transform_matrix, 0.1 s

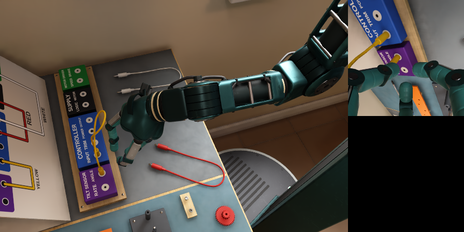R 266 396 104, 10 48 -87, -95 -22 -23, 21, tips 0 -19 152, 16 9 153, -16 9 152. Base. Camera -5 544 757, 35 -39 -85, -68 -73 6
matrix: 0.302 -0.948 0.101 0.266 -0.849 -0.219 0.481 0.396 -0.434 -0.231 -0.871 0.104; gripper: 0.021; thumb: 0.000 -0.019 0.152; index: 0.016 0.009 0.153; middle: -0.016 0.009 0.152
base: 0.000 0.000 0.000

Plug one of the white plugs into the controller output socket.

matrix: 0.217 -0.972 0.087 0.269 -0.855 -0.146 0.498 0.391 -0.471 -0.182 -0.863 0.105; thumb: 0.000 -0.019 0.153; middle: -0.015 0.009 0.152
